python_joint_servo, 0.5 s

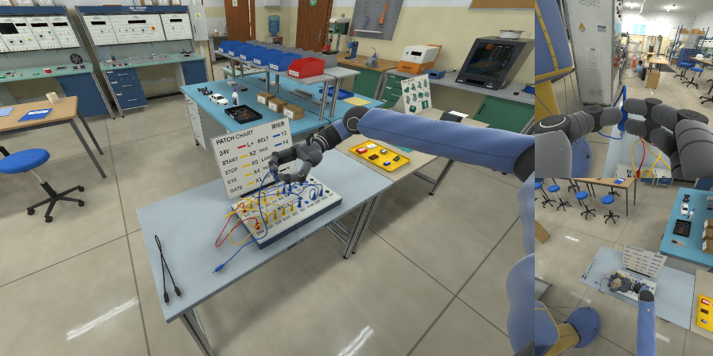R joints 82 61 -87 103 -44 64 135, 663 -174 332, -39 89 -24, 91 40 1, 2, tips 0 -14 160, 15 9 161, -15 12 162. Torso joints 724. Base. Head -13 38. Camera 141 -28 752, 76 -17 -62, -22 -97 0
arm.servo_j([1.440, 1.059, -1.517, 1.793, -0.761, 1.120, 2.350])
arm.gripper.move(0.002)
arm.move_thumb(0.000, -0.014, 0.160)
arm.move_index(0.015, 0.009, 0.161)
arm.move_middle(-0.015, 0.012, 0.162)
torso.move(0.724)
base.move(0.000, 0.000, 0.000)
head.move(-0.226, 0.665)

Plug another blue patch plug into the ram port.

arm.servo_j([1.284, 1.171, -1.550, 1.667, -0.528, 1.177, 2.342])
arm.gripper.move(0.000)
arm.move_thumb(0.000, 0.002, 0.149)
arm.move_index(0.015, -0.004, 0.153)
arm.move_middle(-0.015, -0.003, 0.153)
torso.move(0.723)
